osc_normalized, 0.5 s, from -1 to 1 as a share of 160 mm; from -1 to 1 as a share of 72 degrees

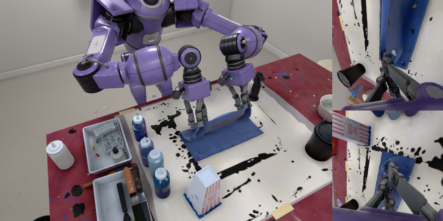R 668 -35 110, 42 0 -91, -91 0 -42, 0. L 663 172 109, 42 14 -90, -85 -29 -44, 0. Camera 1089 -334 708, -64 26 -72, 40 92 -3

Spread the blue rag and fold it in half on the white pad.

[0.202, -0.005, -0.351, 0.001, 0.097, 0.003, 1.00, 0.195, 0.001, -0.348, 0.016, 0.115, -0.081, 1.00]
